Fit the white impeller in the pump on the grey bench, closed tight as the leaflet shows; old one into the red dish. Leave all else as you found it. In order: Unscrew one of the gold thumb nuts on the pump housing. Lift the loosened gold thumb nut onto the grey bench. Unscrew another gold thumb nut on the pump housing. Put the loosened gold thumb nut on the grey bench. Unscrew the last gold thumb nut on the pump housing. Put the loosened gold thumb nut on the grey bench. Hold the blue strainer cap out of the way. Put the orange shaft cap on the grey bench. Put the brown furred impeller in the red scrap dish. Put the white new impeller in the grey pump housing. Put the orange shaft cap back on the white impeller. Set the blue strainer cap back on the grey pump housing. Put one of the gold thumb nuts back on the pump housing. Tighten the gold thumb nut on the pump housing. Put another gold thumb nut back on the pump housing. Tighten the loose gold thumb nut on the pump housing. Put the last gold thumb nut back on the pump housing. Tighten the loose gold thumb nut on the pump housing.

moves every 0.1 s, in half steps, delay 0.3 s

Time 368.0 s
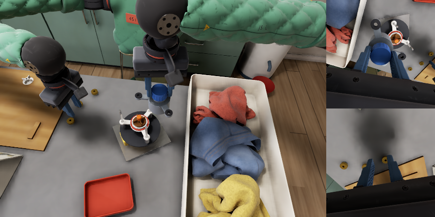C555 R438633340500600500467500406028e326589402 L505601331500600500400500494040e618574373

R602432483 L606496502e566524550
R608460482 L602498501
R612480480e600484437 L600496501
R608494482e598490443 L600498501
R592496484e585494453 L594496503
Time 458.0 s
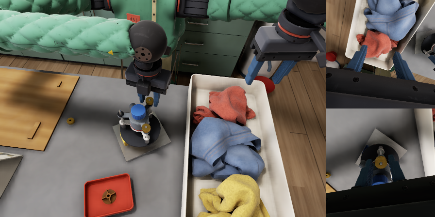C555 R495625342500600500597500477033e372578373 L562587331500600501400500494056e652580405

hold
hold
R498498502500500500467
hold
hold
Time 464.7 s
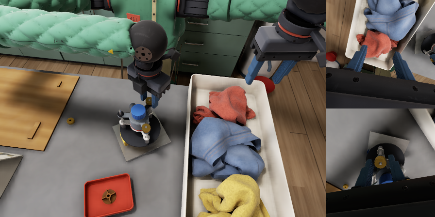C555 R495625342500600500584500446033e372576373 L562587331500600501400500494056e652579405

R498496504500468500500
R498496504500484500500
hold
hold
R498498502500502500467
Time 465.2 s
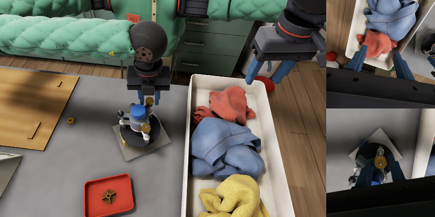C555 R495625342500600500600500503033e373582372 L562587331500600501400500494056e652579405

hold
hold
hold
hold
hold
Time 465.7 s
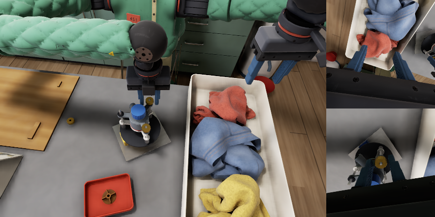C555 R495625342500600500600500504025e373582372 L562587331500600501400500494056e652579405

R498496502498522500500
R498498502498564500500e504486502
R498498502498598500500
R498498502500610500500e505470507
R498498502500610500500
R498498502498610500500e507466509
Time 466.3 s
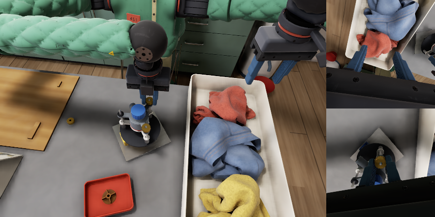C555 R495625342500600500599500485022e373580372 L562587331500600501400500494056e652579405

R498498502498608500500
R500498502500608500500e509466509
R500496502500610500500
R500498502500610500500
R500498500500610500500e513466509
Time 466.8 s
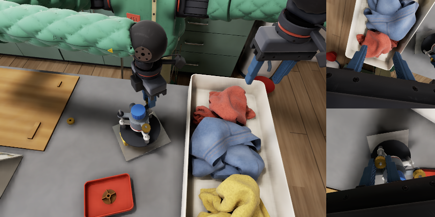C555 R494625342500600500542500409022e373571375 L562587331500600501400500494056e652579405

R500498500500608500500
R500498500500610500500e517460512
R498498500500608500500
R498498500500612500500e521458514
R498498500500612502500
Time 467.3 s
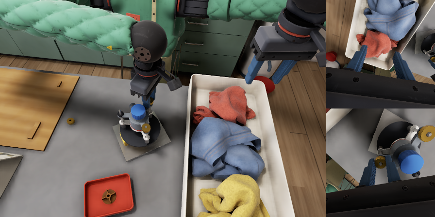C555 R494625342500600500448500415022e374560379 L562587331500600501400500494056e652579405

R498498500500610502500e525456516
R498498500498612500500
R498498500498610500500e528454519
R498498500498608502500
R498498500498610502500e536450521
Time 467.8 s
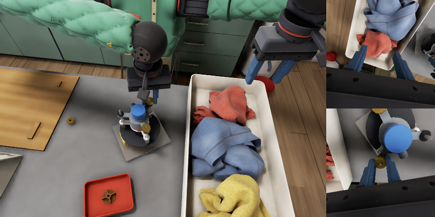C555 R495625342500600501400500496022e377549384 L562587331500600501400500494056e652579405

R498498500500612502500
R498498500500610500500e542450524
R498498500498608500500
R498498500498584502500
R498498500500544502500
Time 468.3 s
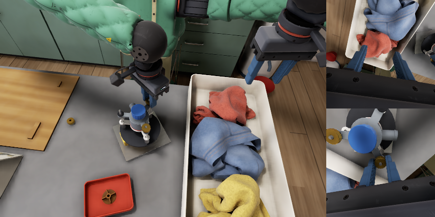C555 R495625342500600501441499581022e383535392 L562587331500600501400500494056e652579405

hold
hold
R498496502498500500500
R498496502498500500514
R498496502500500500511
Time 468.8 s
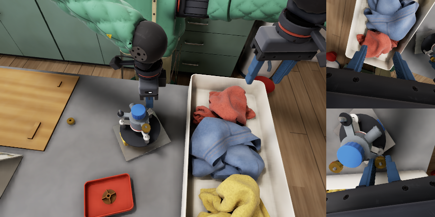C555 R495625342500600501496499600022e389527397 L562587331500600501400500494056e652579405

hold
R498498502
R498498502498476500500e501516484
R498496502498434500500
R498496504500402500500e474558459
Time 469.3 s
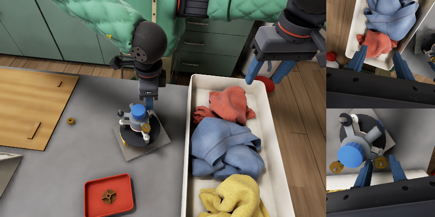C555 R495625342500600501496499600033e389526397 L562587331500600501400500494056e652579405

R498500502500390500500
R498498502500392500500e478564458
R498498502500390500500e482562460
R500496504500390500500
R500498504500390500500e485562465
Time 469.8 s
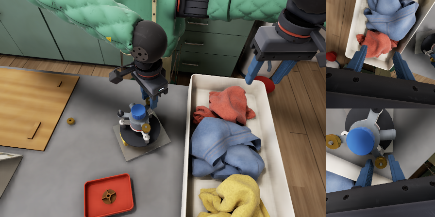C555 R495625342500600500434500575033e383535392 L562587331500600501400500494056e652579405

R498498502500392500500
R498498502500392500500e491556469
R498498502500390500500
R498498502500390500500e495554471
R498498502500388500500
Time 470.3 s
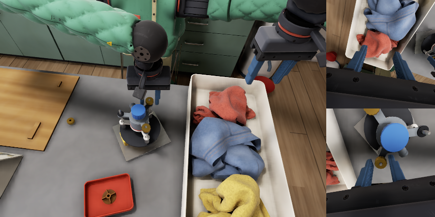C555 R495625342500600500401500487033e377549385 L562587331500600501400500494056e652579405

R500498504500390500500e498550476
R500498504500390500500
R500498502500390500500e500548478
R498498502500392500500
R498498502500392500500e502546480
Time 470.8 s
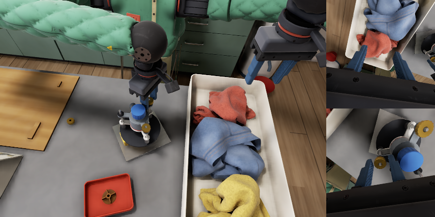C555 R495625342500600500456500410033e374561379 L562587331500600501400500494056e652579405

R498498502498392500500
R498496502498390500500e504542482
R498498504500392500500
R498498504500390500500e505540484
R500498502500392500500
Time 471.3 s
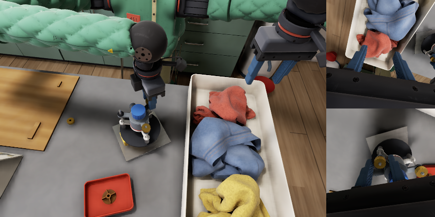C555 R495625342500600500549500413033e373572375 L562587331500600501400500494056e652579405

R500496502500392500500e507540485
R500498502500392500500
R498498502500390500500e507536487
R498498502500398500500
R498496504498410500500
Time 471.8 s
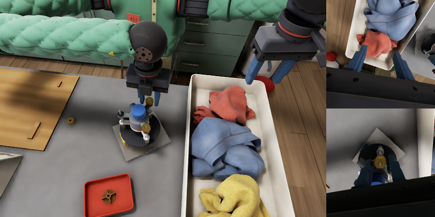C555 R495625342500600500600500493033e372581372 L562587331500600501400500494056e652579405

R500498504498424500500e507526491
R498498502500444500500
R500496502500466500500
hold
hold
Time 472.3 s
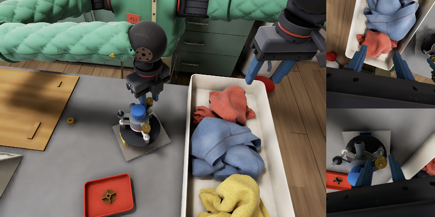C555 R495625342500600500574500567033e373588370 L562587331500600501400500494056e652579405

R498496502500500500500
R498496502500500500467
hold
hold
hold
hold
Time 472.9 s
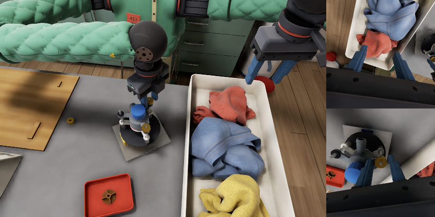C555 R495625342500600500568500574031e373589370 L562587331500600501400500494056e652579405

hold
R498498502500524500500
R498498502500568500500e502488502
R498498502500604500500
R498498502500616500500e501474506
R498498502500616500500
R498498502500618500500e503470506
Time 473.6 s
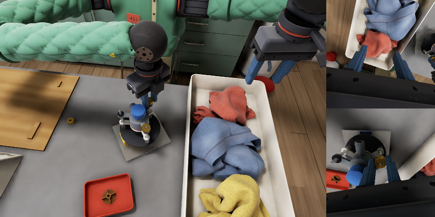C555 R495625342500600500581500558022e373587370 L562587331500600501400500494056e652579405

R498498502500618500500
R498498502498618500500e505466509
R498498502498618500500
R500498502498618500500e507468509
R500498502500618500500e509466509
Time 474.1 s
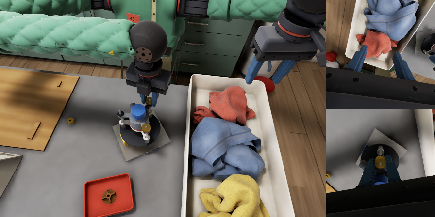C555 R495625342500600500592500460022e373578373 L562587331500600501400500494056e652579405

R500498502500618500500
R500498502500618500500e511464509
R500498500500618500500
R500498500500616500500e515460511
R500498500498616500500
